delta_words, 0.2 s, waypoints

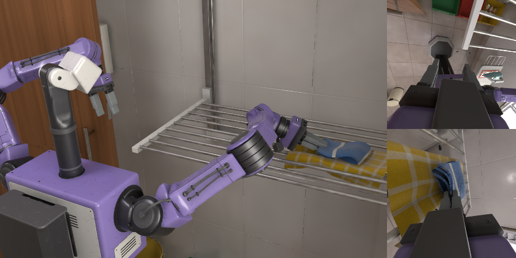R 366 651 1239, 89 42 -20, 37 -90 -22, 8. L -323 562 1400, 22 97 -13, 84 -26 -48, 60. Camera 1847, -2 42 91, 100 5 0

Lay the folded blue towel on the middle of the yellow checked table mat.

R left 1 down 2 near 2 ccw 1 close 2 L right 0 tipaway 0
